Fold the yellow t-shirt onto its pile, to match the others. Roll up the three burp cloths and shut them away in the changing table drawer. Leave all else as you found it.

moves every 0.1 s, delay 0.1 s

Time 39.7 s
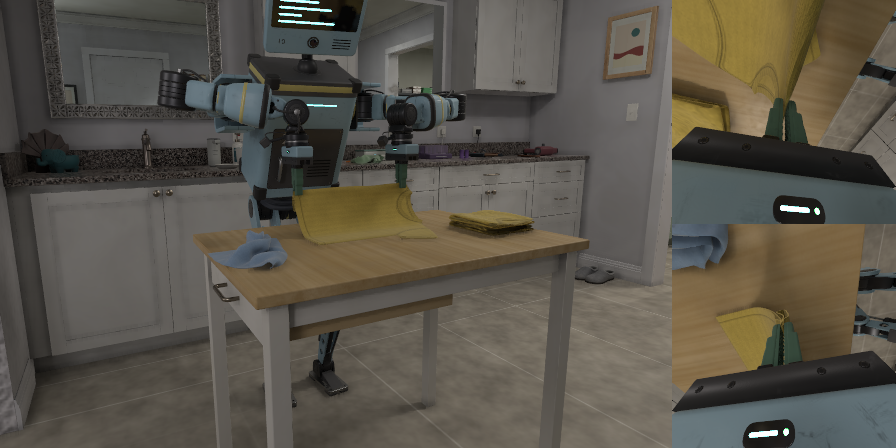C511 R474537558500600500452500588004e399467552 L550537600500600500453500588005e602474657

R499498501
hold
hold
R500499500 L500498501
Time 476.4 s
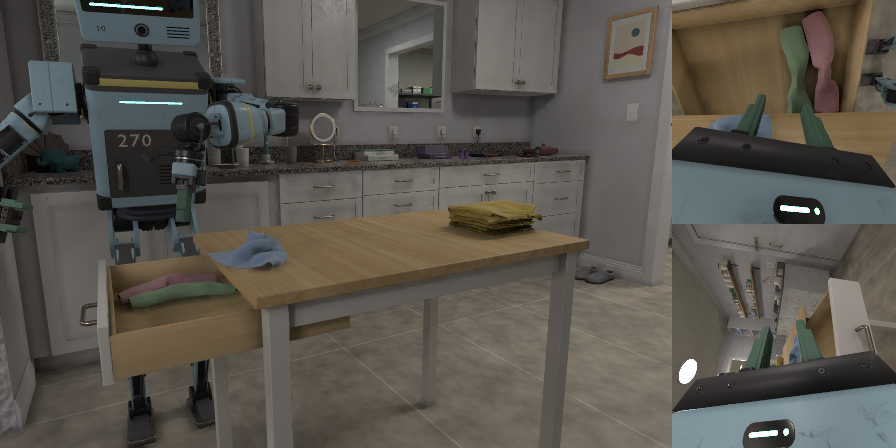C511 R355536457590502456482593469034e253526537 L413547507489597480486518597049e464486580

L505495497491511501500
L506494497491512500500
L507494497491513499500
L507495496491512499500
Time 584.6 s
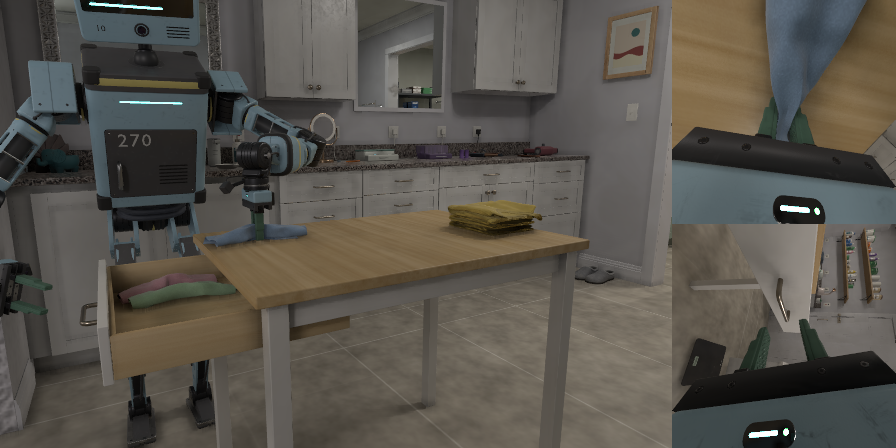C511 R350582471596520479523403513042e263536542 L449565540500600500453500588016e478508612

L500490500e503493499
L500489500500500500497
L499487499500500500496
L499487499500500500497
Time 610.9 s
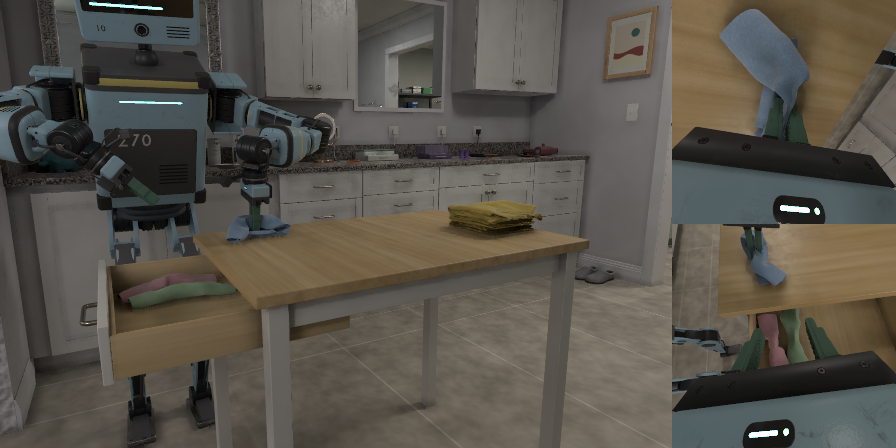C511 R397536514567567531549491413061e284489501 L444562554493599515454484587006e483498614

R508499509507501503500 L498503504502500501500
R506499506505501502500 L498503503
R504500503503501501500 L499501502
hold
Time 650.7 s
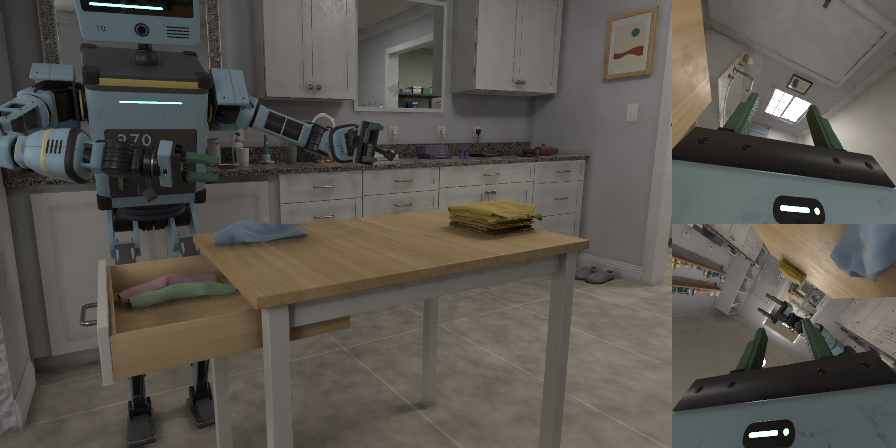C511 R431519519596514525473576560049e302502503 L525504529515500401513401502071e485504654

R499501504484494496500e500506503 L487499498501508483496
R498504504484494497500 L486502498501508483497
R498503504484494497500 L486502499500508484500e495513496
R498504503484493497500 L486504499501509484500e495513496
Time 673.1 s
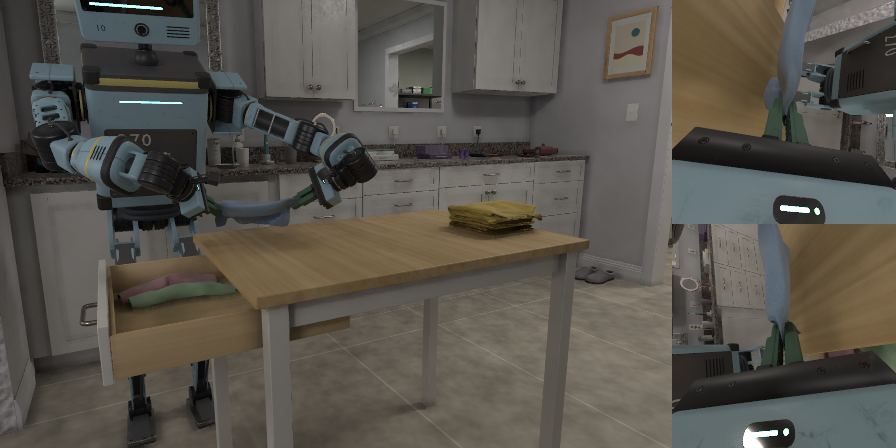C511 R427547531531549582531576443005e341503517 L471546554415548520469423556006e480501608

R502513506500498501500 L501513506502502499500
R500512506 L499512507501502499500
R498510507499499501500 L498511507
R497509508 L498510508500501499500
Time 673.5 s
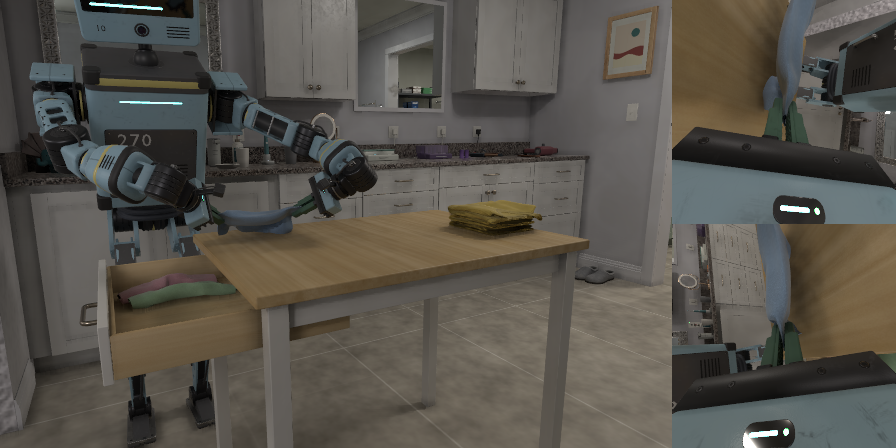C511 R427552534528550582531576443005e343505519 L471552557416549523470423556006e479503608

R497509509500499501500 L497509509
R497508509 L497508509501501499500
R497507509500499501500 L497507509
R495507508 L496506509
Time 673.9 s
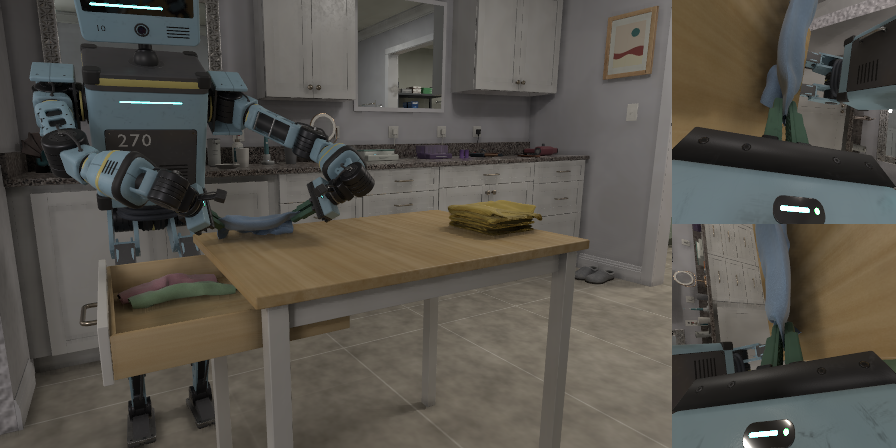C511 R425555538526551582531576443005e342507519 L469555561417550524470423555006e480505612

R495506509500499501500 L496506510500501500500
R496505509 L496505509
R496504509 L496504509
R495504508 L495504508
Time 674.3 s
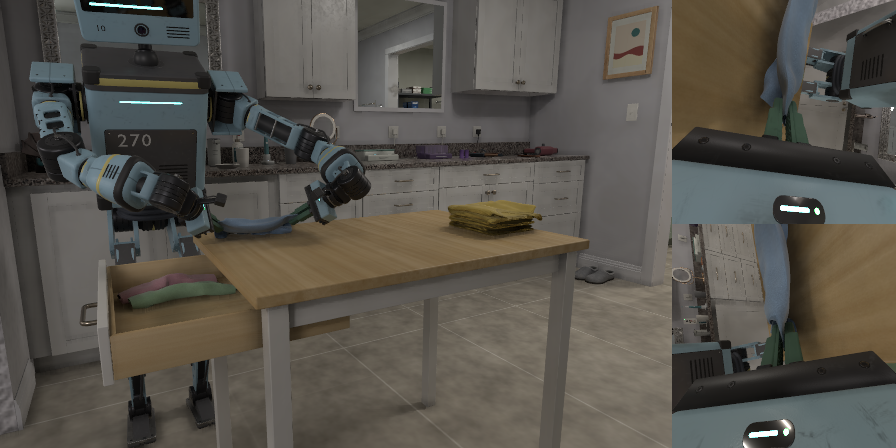C511 R423558541525551582531576443005e339510519 L467558565417550525470423556006e481506617

R495504508 L495504508
R496504508 L496503509
R496503508 L496503509
R495502508 L496502508
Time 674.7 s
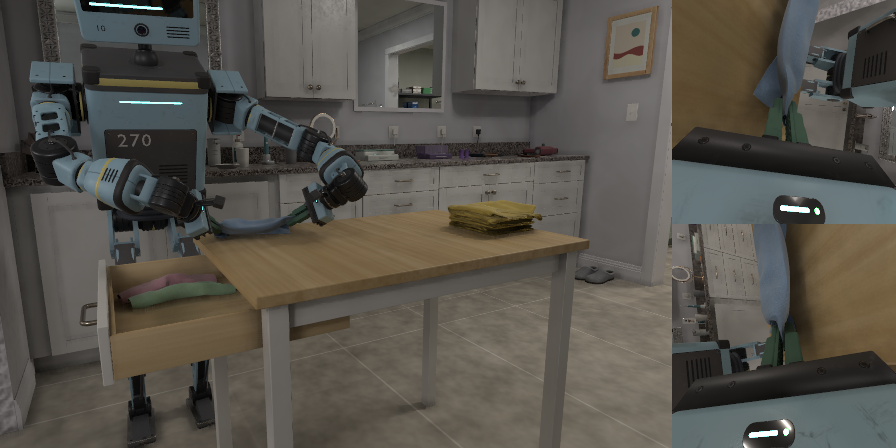C511 R421560545525551582531576443005e335512518 L465559569417550525470423556006e483506622

R495502508 L496501508
R497501505 L497501505
hold
hold
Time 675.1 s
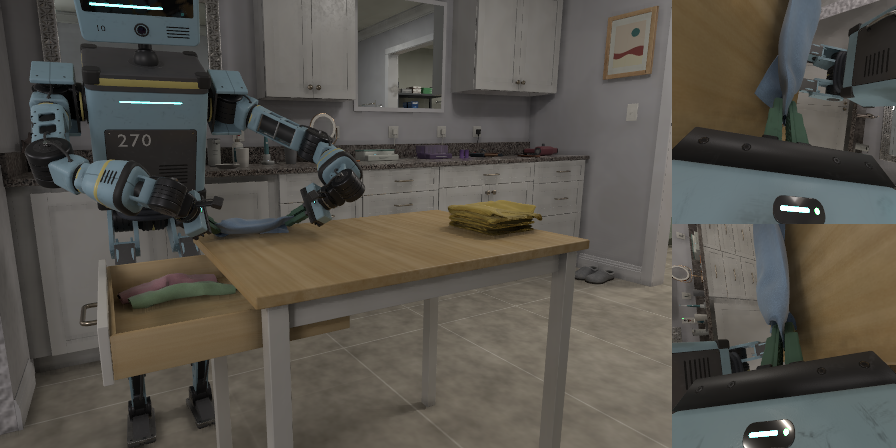C511 R420560547525551582531576443005e333512517 L464560571417550525470423556006e483506625

R500500500
hold
R500500501500500500514 L500500500500500500503
R500500500500500500504
R500500500500500500504 L500500500500500500508
R500500500
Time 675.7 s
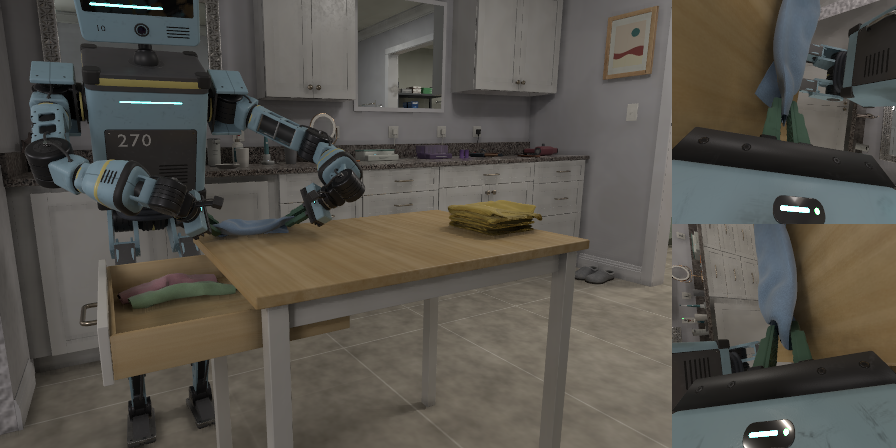C511 R420560547525551582531576443010e333512517 L464560571417550525470423556015e483506625

L500500500500500500497
hold
hold
hold
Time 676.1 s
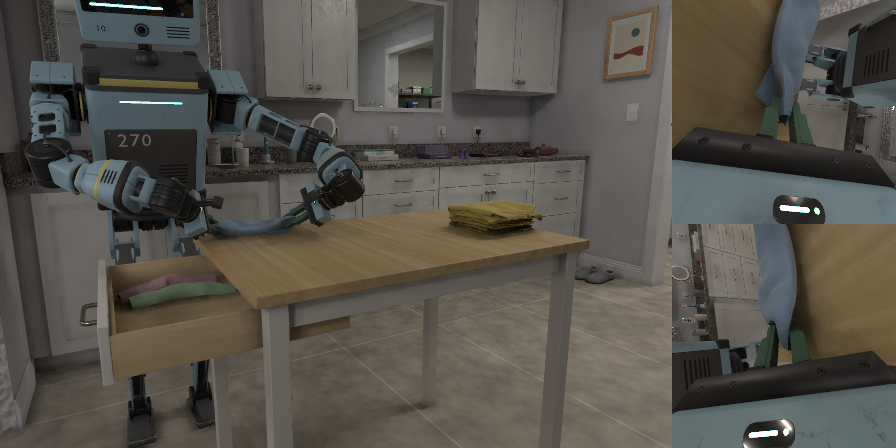C511 R420560547525551582531576443017e333513517 L464560571417550525470423556015e483506625

R499500499500500500505 L501500500500500500504
R498499497 L503499500
R497498495 L505498500
R496498494 L507497500
R495498494 L509497501
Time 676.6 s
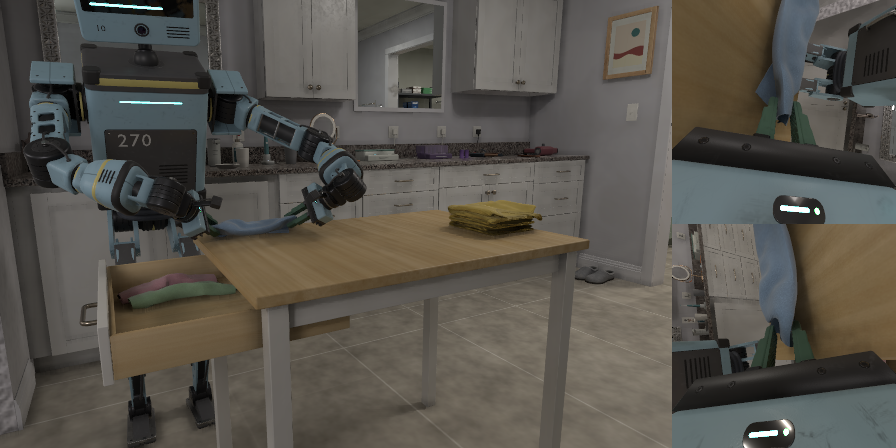C511 R419559546525551582531576443022e332512516 L466559571417550525470423556019e483506624

R494497493e494495494 L510497501
R493497492499500499500 L510497501499500499503
R493497491498500499500 L511497500
R493496491498500499504 L512497501498500499500
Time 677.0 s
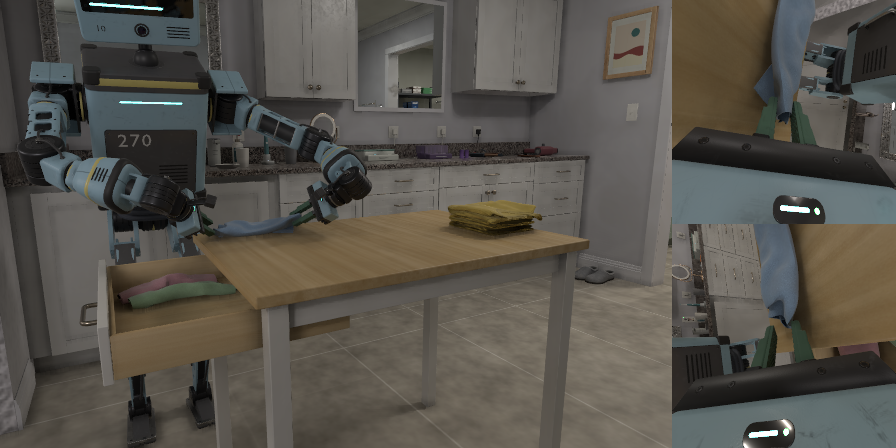C511 R416558543526552582531576443022e329510514 L470558571418551524469423556022e484505623

R493496491498500499500 L511498501498500499500
R494496493497500499500 L509497501498500498500
R496497494497500499500 L506497500497500498500
R498496497497500498500 L504496500496500498504
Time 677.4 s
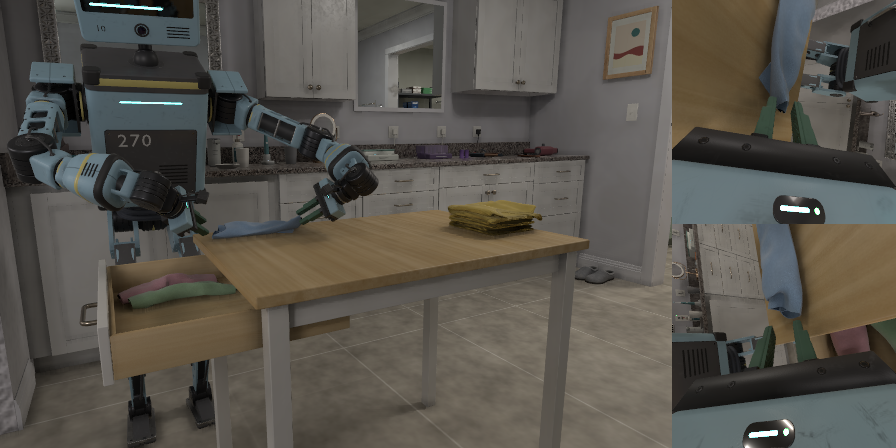C511 R414557539527554580532573439026e326509511 L474556571419553523468426559022e484503624

R500495498496499498500 L502495499496500498500
R500494499494499498500 L501494499495501496505
R500493499492499497505 L500493499493501495500
R501492499491499497503 L500492499492501494500
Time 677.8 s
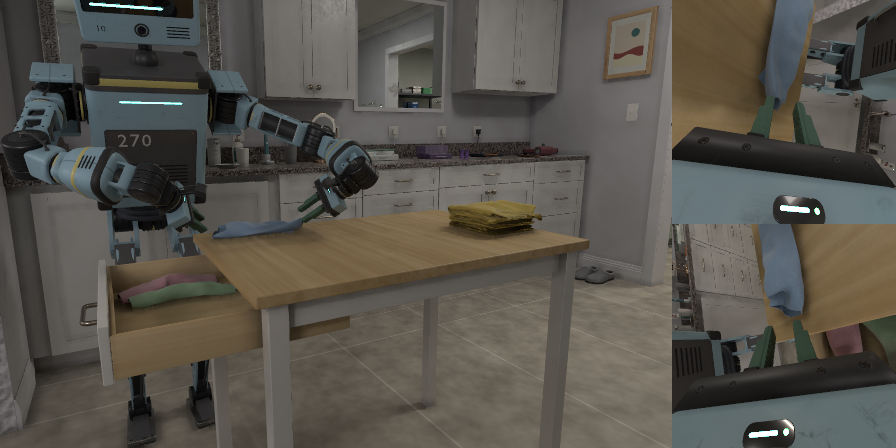C511 R413554538528559576535567435027e323506509 L475554571422559519465432564027e486501628

R501491499489499496500 L500492499491501493500
R501492500488499496500 L500492498490501493503e506487518
R502491499488499496500 L499491498489501493500
R502490499488499496504 L500490498489501492500
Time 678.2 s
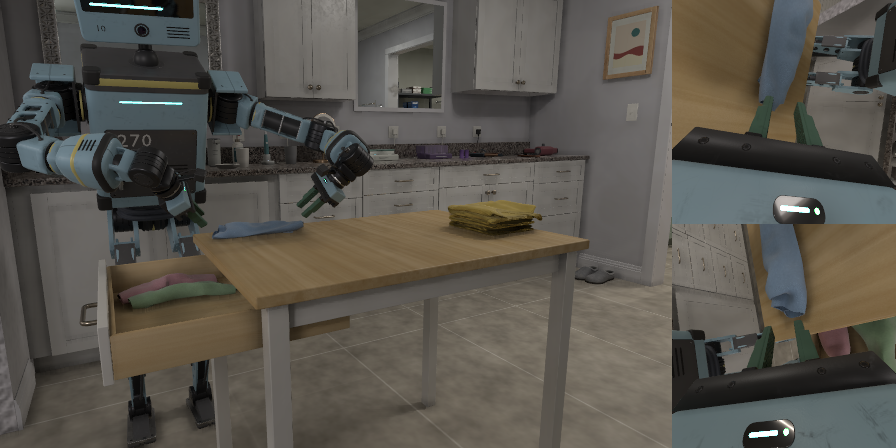C511 R414551538531569565540553425029e321501506 L475551570429569512459446574030e489496636

R501490499487499495500 L500491498489501492500
R501490500487499495505 L500490498489501492504
R502491499488499496500 L499491498489501492500
R503492500488499496507 L499492498490501493500
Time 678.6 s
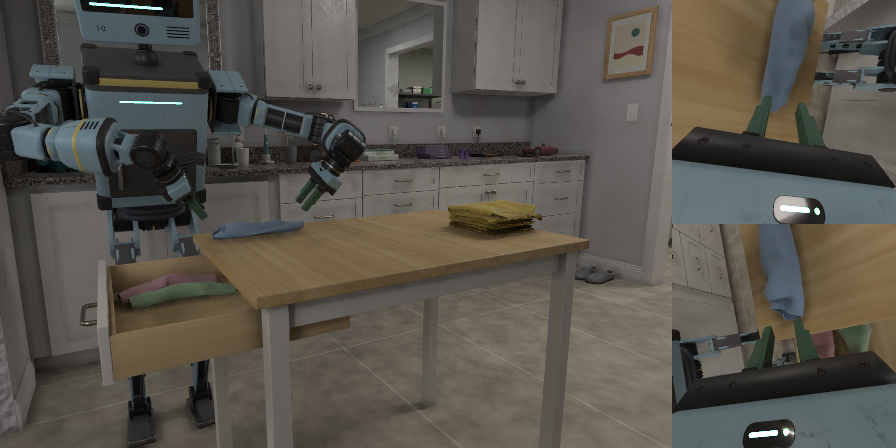C511 R415546537535578551545534417029e319494504 L475546569438579500455464582034e490492644

R503494500489499496500 L499493498491501494500
R503494500491499496500 L499493498492501494504
R503493502493500494500 L497493498493501494500
R504494505495501492504 L494494499494500494500
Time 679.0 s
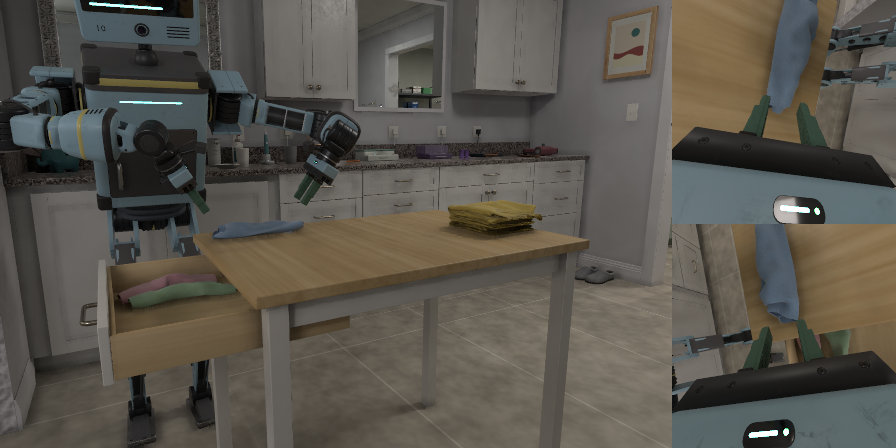C511 R416543538540583540547518414036e318490502 L474543569446584491454480586038e490489650

R505494506496501491500 L492494500495500494500
R505495507496500492500 L491494500495500494504
R505495507496500493500 L491495499495500495500
R505496507496501493504e498497499 L492496499495501496500
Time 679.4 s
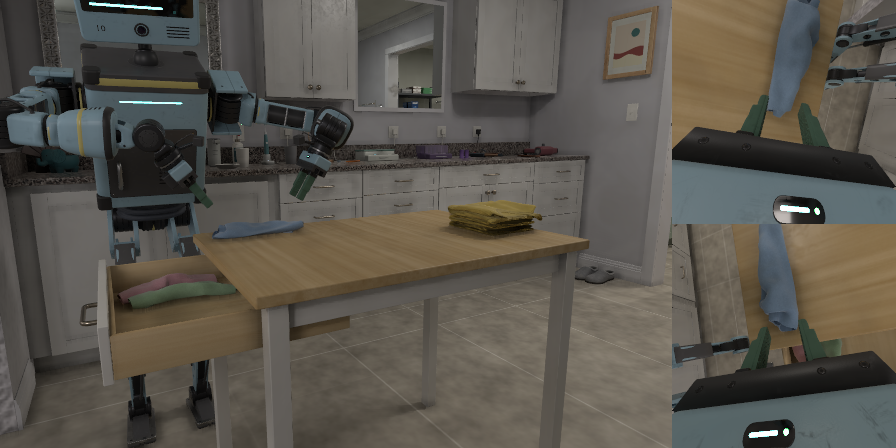C511 R418541540550580534548507413040e316491502 L471541568455588484452492588042e490486655

R504497505497501494500 L494496500496501496500
R502497503498500496500 L496498500497500497500
L498499500
L500500500500500500505
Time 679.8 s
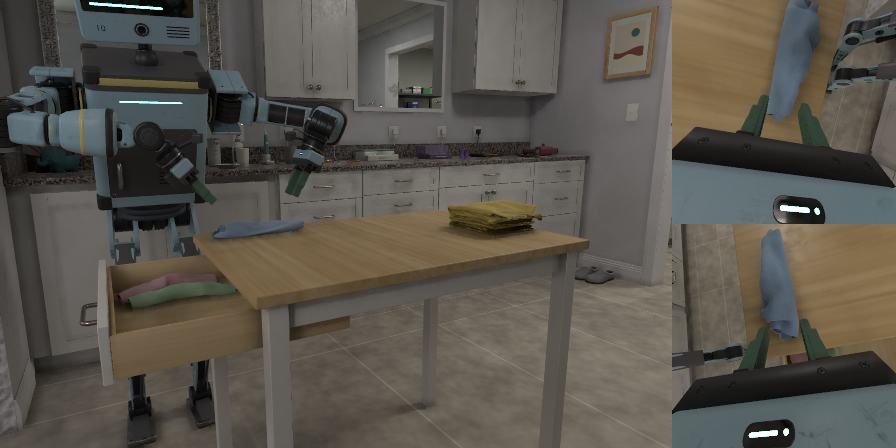C511 R419539542557577530548499412044e315490502 L468539568459589479453499588042e490485657

L500500500
L500500500500500500497
hold
hold
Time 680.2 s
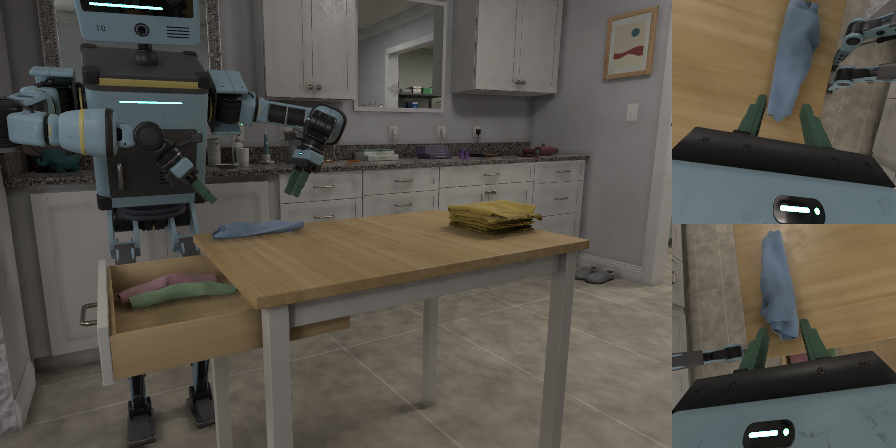C511 R419539542557577530548499412044e315490502 L468539568459589479453499588044e490485657

R496499496501501500500 L497501499501500499506
R491497493502502499500 L494503498502500497512
R488495490502502499500 L492503497502500496500
R486494489503502499500 L491503497502500495505
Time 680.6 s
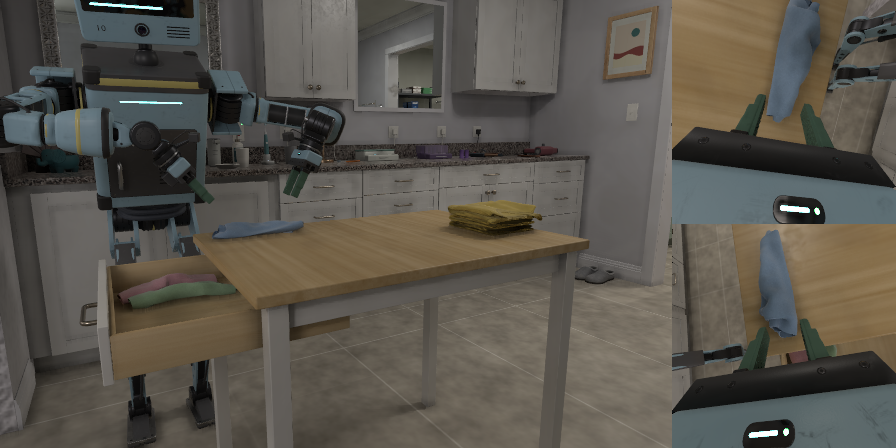C511 R417539540558576531546501411044e311490501 L467540568461590481453498588056e490486655

R485493488503502499500 L490504497502500495500
R484493487503502499500 L488505496503500496506
R483493486502502499500 L487505496503500496500
R482493485502503500503 L487505496502501495506
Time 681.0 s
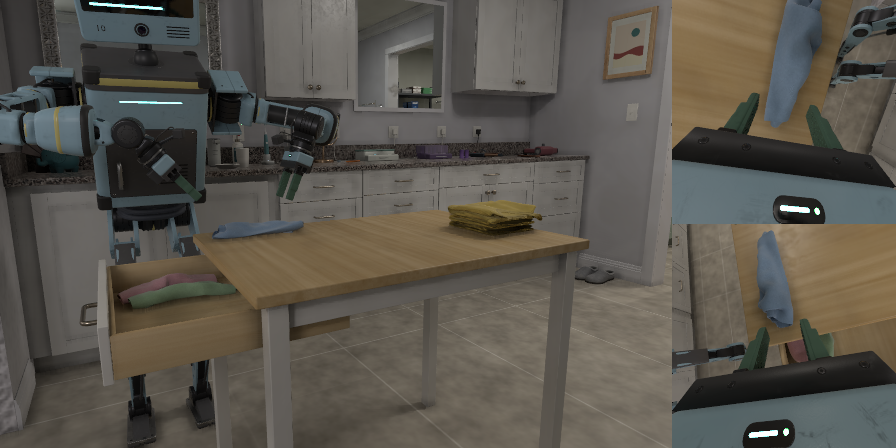C511 R410535534560574532543504410044e301489500 L462542566467593484452498588067e490488650

R482492485503503500500 L487505496502501495500
R481492484503502499500 L487505496503500495505
R480494484503502499496e475495501 L488505496503500495500
R479494483503503499500 L489506496502500495506
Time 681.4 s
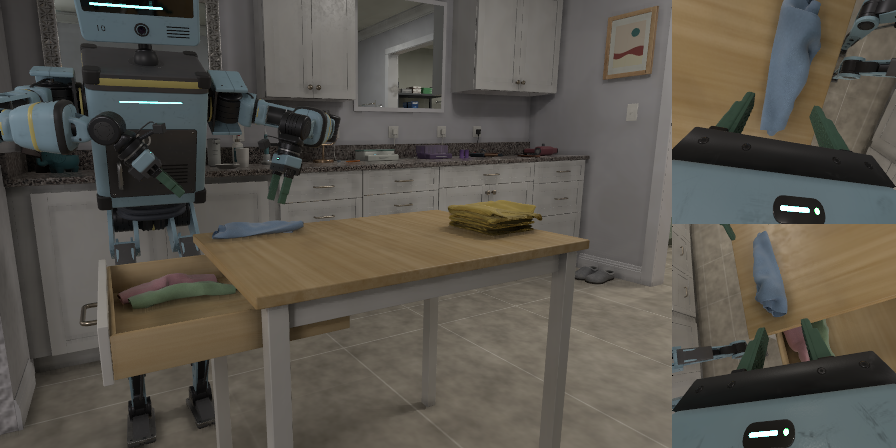C511 R402532527562572532540507408047e290488500 L457544564475596488453498588078e490491645

R480494484503503499500 L490506496502500495500
R481496484503503499500 L490506496503500495500
R481497483503503499500 L491507496503500495500
R481498484503503499500 L491509497503500495503
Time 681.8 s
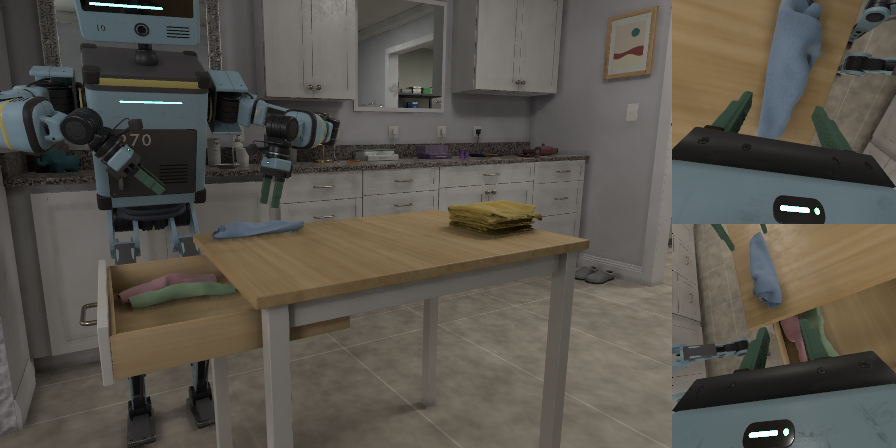C511 R392530519565569532535511407043e280488501 L452547562483598493453498588084e489494638

R481499484504503499500 L491510497503500494500
R480500483504503499500 L492511497503500493500
R479501481504503499500 L493511497503500494500
R478503480504504499500 L493512497503500494503
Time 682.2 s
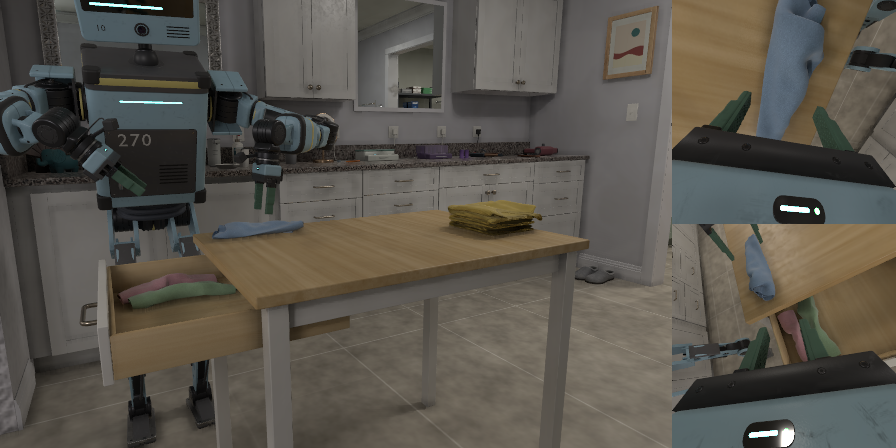C511 R385529512567566533531515406043e270488504 L448552561491600497453499588087e488498631

R477503479504505499500 L493512497503500494500
R477504479505505499500 L494512497503500495500e496504485
R477504478505504498500 L496511498502500497500
R477505478505504498500 L497511499501500498500
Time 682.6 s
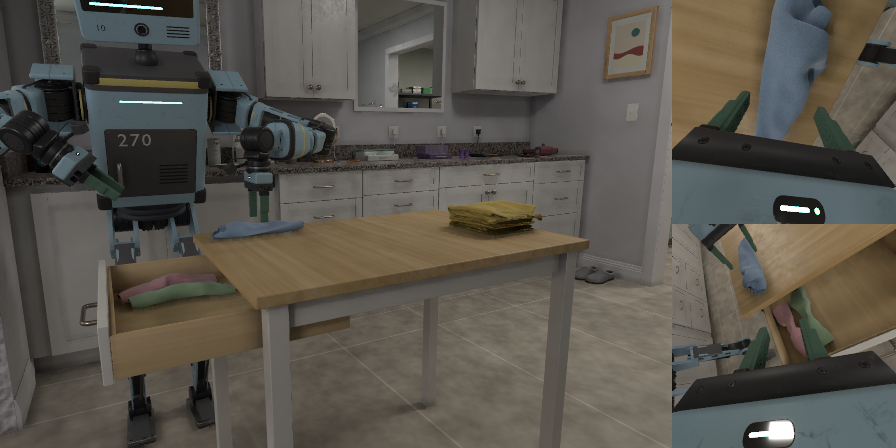C511 R375531503570563533525521406043e262489508 L446557560499600501453498588090e486500625

R478505479505504499500 L498511500
R479505480504505499500e488498506 L498510500500501500504
R479505481504505499500 L499509499
R481504482504504499500 L499509499500500500500
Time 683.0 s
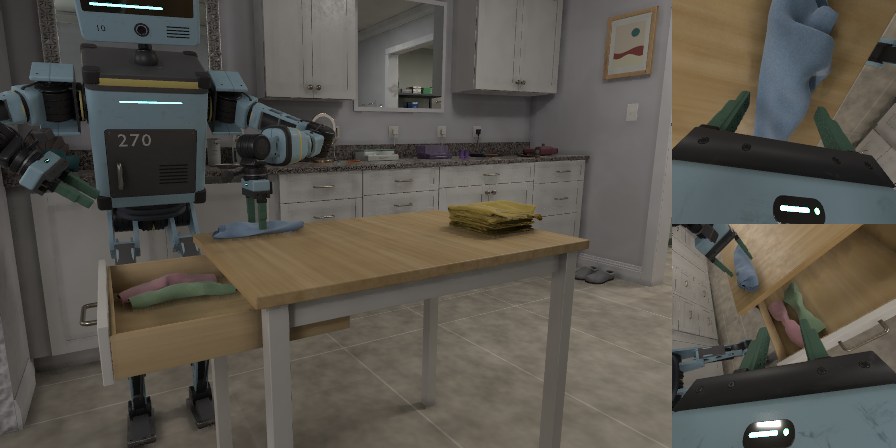C511 R365533494574559532519527406043e256489511 L445561559500600502453498588094e485502624

R483504484504503499500 L499508500500499500497
R486503486504503499500 L499508500500500500496
R488503488503503499500 L500507500
R490501490502503499500 L500505500
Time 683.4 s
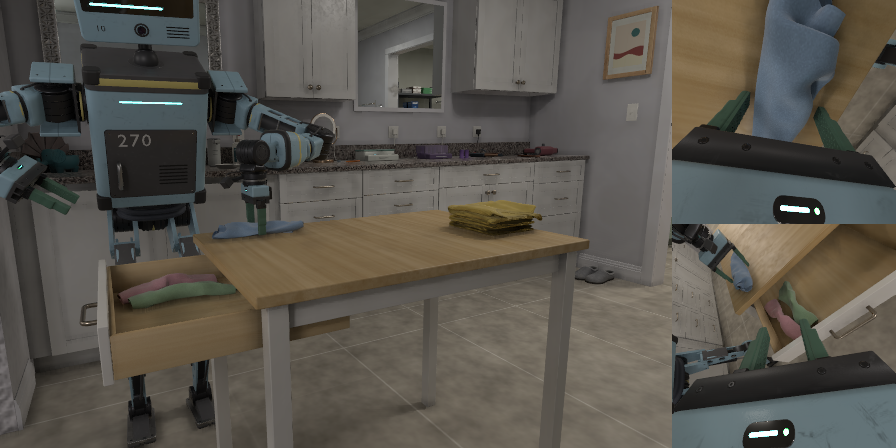C511 R358535487576556532515533407043e253490513 L445565559500600502453498588090e484504624

hold
R499500499
hold
hold
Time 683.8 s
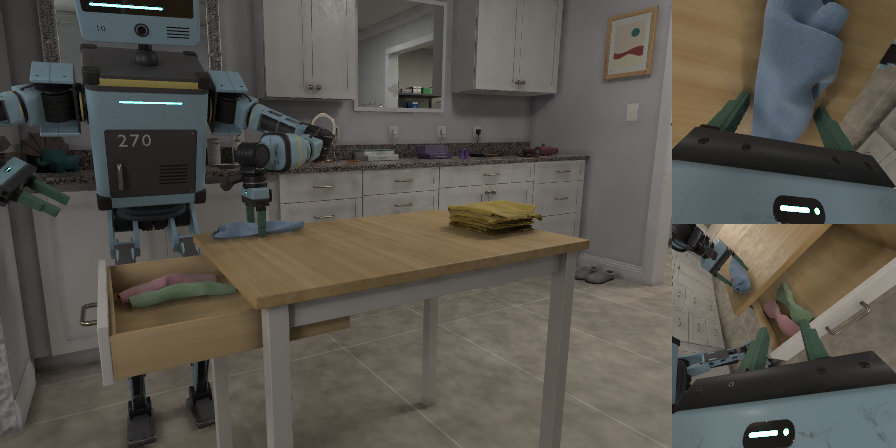C511 R356535485577555531513534407043e253490513 L445566559500600502453499588090e484504624

hold
R500500500
L500501500500500500497
L500501500500500500496
hold
L499500500500500500497
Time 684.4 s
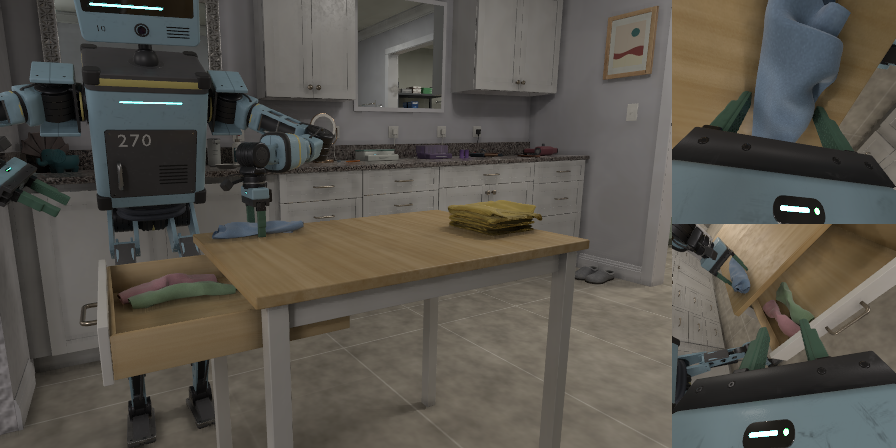C511 R356535485577555531513534407043e253490513 L445566559500600501453499588086e484504624

hold
L500500500501500500497
hold
L500501500500500500497
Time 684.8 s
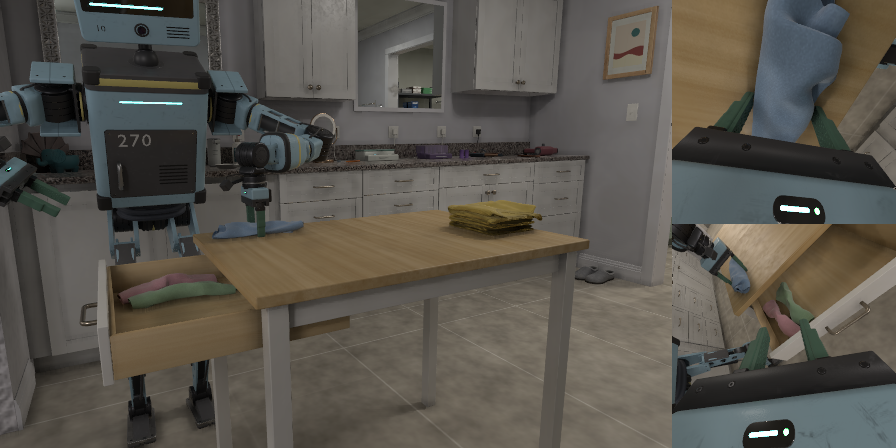C511 R356535485577555531513534407043e253490513 L444566559500600502453498588077e484504624

hold
L500501500500500500497
hold
L500500500500500500497
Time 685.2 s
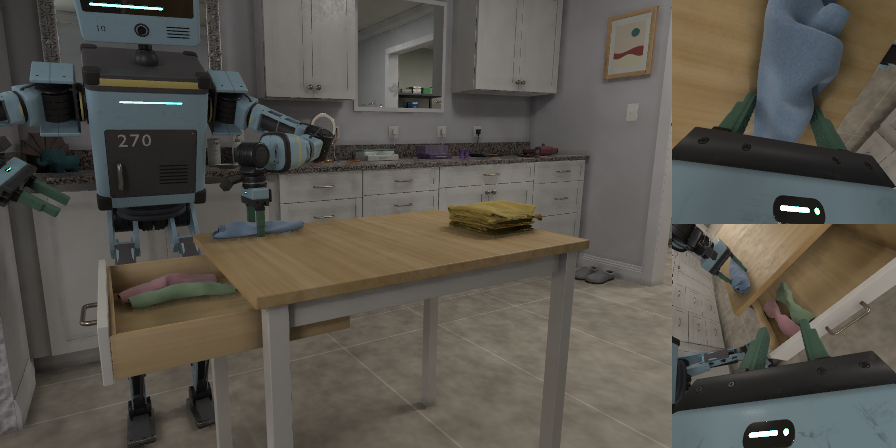C511 R356535485577555531513534407043e253490513 L444566559500600501453499588074e484504624

hold
L500500500500500501497
hold
L500500500501500500497
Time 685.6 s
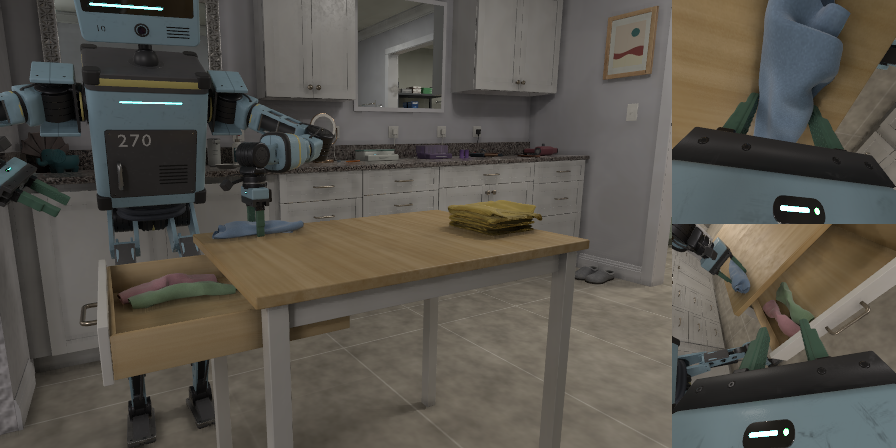C511 R356535485577555531513534407043e253490513 L444566559500600501453499588068e484504624

hold
L500501500500500500497
hold
L500501500500500500497
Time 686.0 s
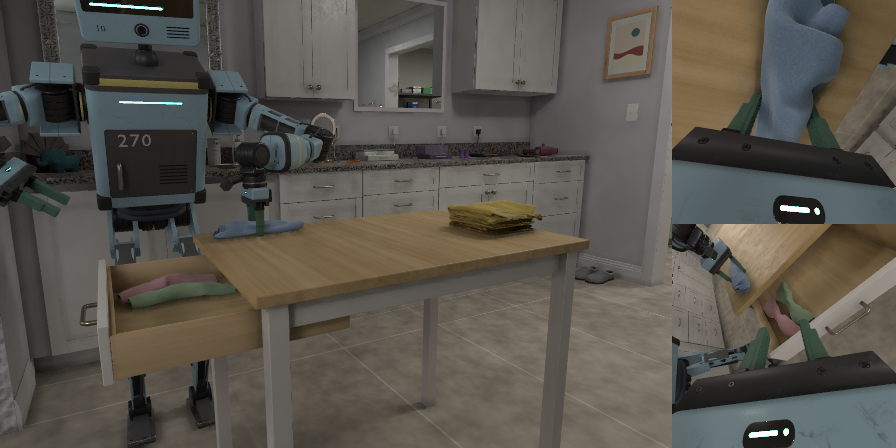C511 R356535485577555531513534407043e253490513 L444566559500600502453499588062e484504624

hold
L500500500500500500497
hold
L500500500500500500497
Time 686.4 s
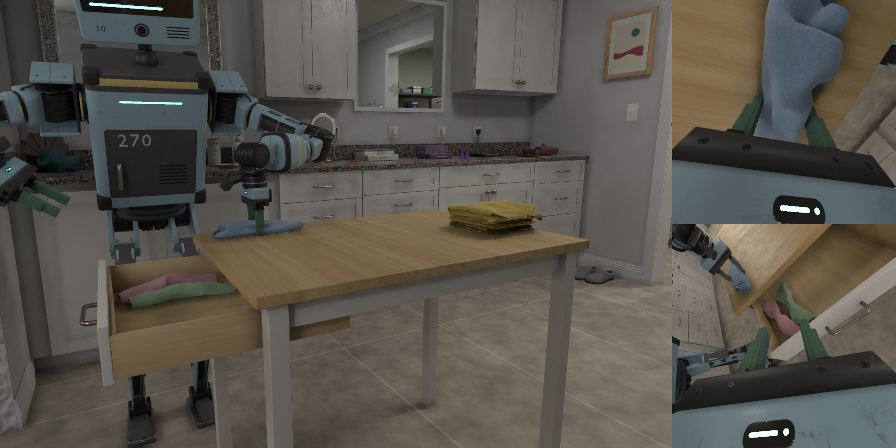C511 R356535485577555531513534407043e253490513 L444566559500600501453499588053e484504624

hold
L500500500500500500497
hold
L500500500500500500497
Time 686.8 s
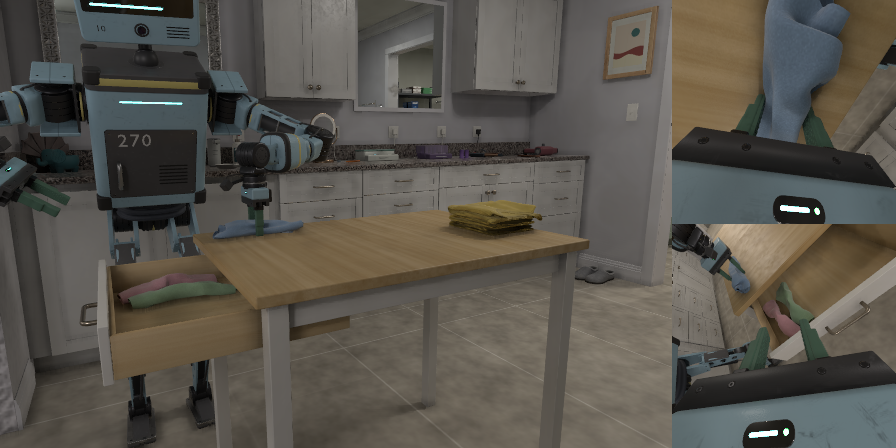C511 R356535485577555531513534407043e253490513 L444566559500600501453499588050e484504624

hold
L500500500500500500497
hold
hold
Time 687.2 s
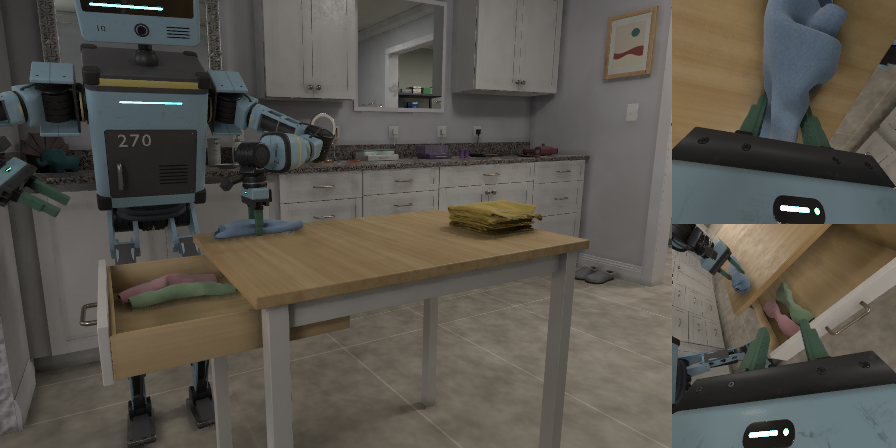C511 R356535485577555531513534407043e253490513 L444566559500600501453499588044e484504624

L500500500500500500497
hold
L500500500500500500497
hold
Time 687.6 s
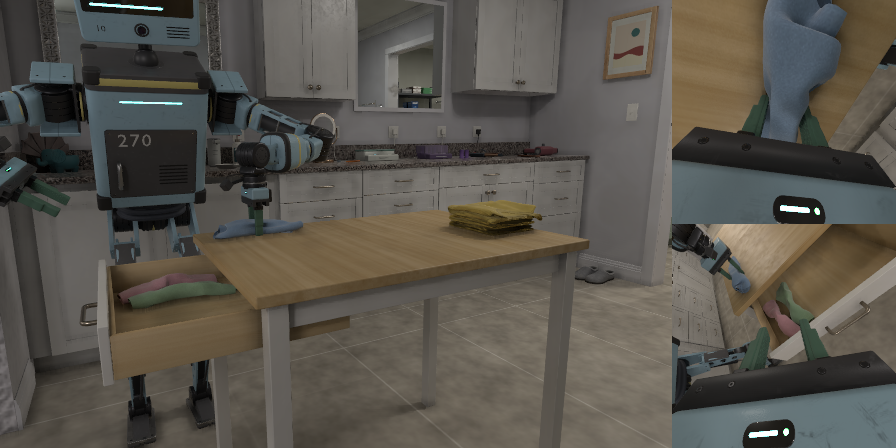C511 R356535485577555531513534407043e253490513 L444566559500600501453499588038e484504624

L500500500500500500497
hold
L500500500500500500497
hold
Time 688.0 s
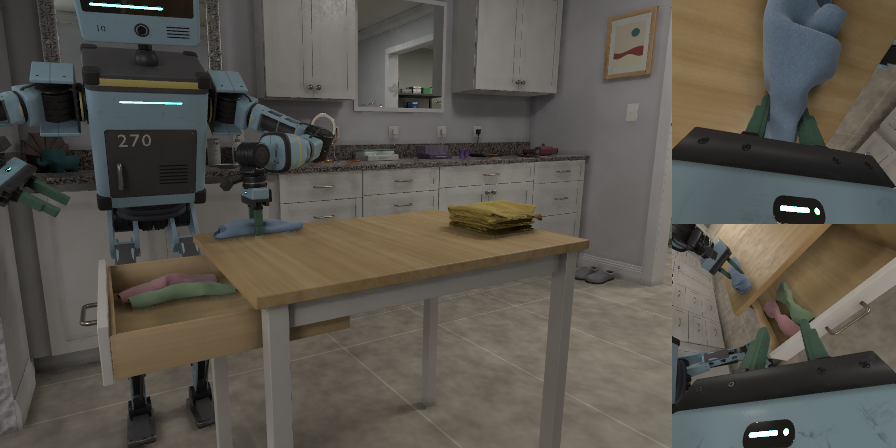C511 R356535485577555531513534407043e253490513 L444566559500600501453499588032e484504624

L500500500500500500497
hold
L500500500500500500497
hold
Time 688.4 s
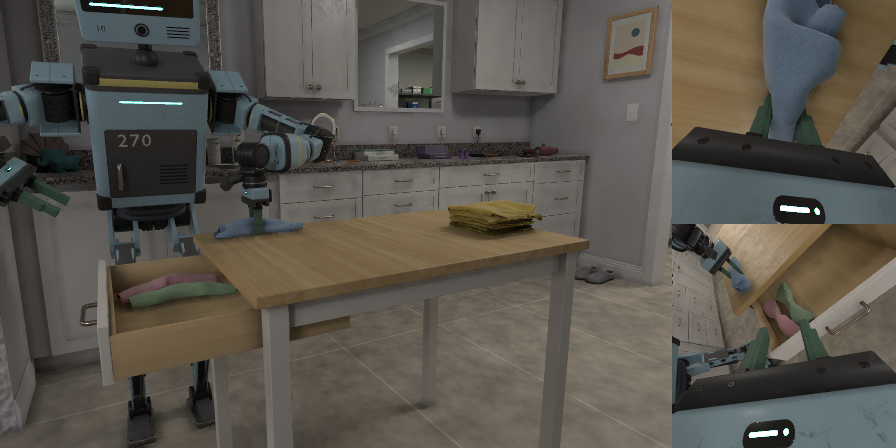C511 R356535485577555531513534407043e253490513 L444566559500600501453499588026e484504624

L500500500500500500497
hold
L500500500500500500497
hold
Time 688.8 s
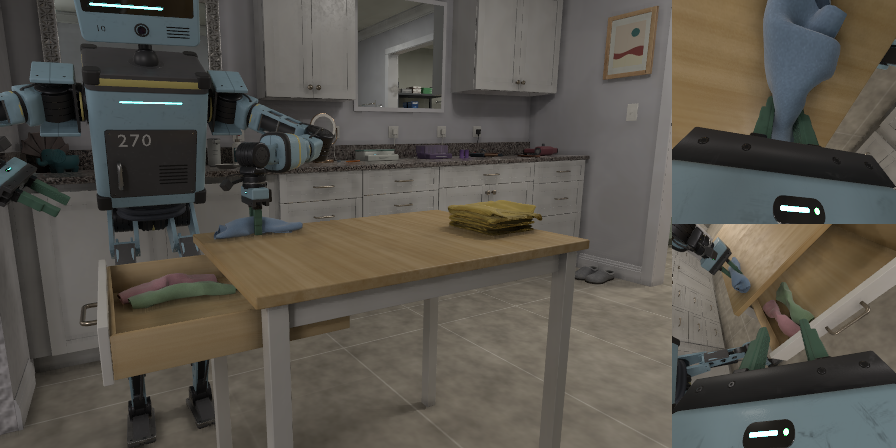C511 R356535485577555531513534407043e253490513 L444566559500600501453499588020e484504624

L500500500500500500497
hold
L500500500500500500497
hold
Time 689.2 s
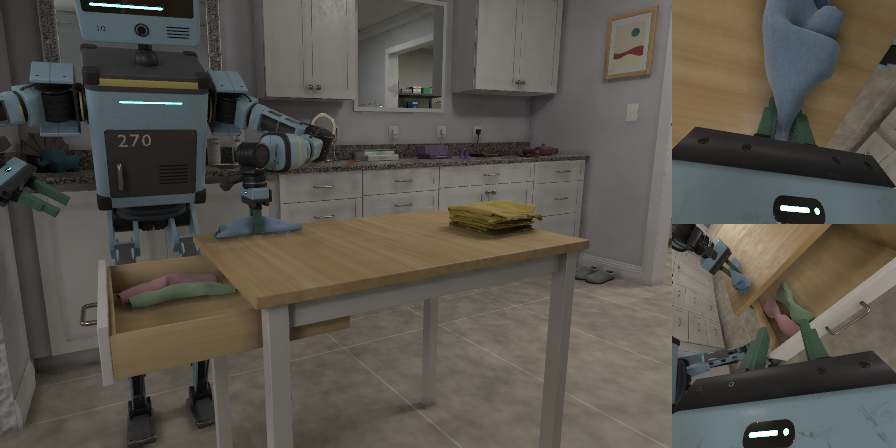C511 R356535485577555531513534407043e253490513 L444566559500600501453499588016e484504624

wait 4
L500497500
L500494500
L500491499
L500489499
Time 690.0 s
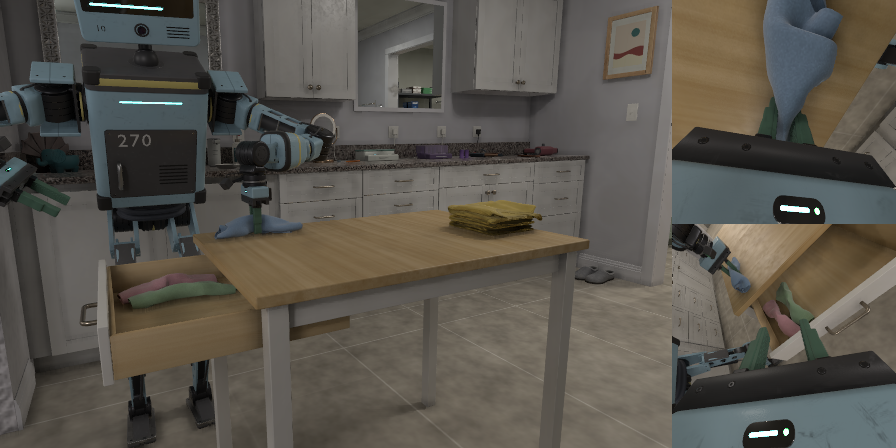C511 R356535485577555531513534407043e253490513 L444564559500600501453499588016e485503624

L499488499
L499488500
L500487499
L500486499
